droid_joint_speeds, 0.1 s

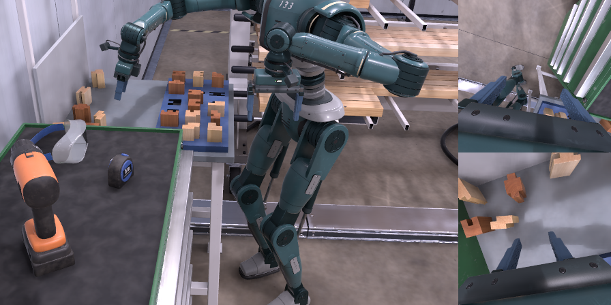R joints 78 33 -85 82 -115 84 79, 574 -193 110, 23 -12 -97, -47 -88 0, 56. L joints 109 88 -96 133 -81 99 -64, 300 340 233, 0 0 -100, 94 -34 0, 110. Torso joints 460. Base. Camera 915 1345 825, -38 -77 -52, -91 42 4

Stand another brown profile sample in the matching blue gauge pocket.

[0.02, -0.27, -0.07, -0.69, -0.40, -0.39, -0.19, 0.50, 0.00, 0.00, 0.00, 0.01, 0.00, 0.00, 0.01, 0.00, 0.001, 0.000, 0.000, 0.00]
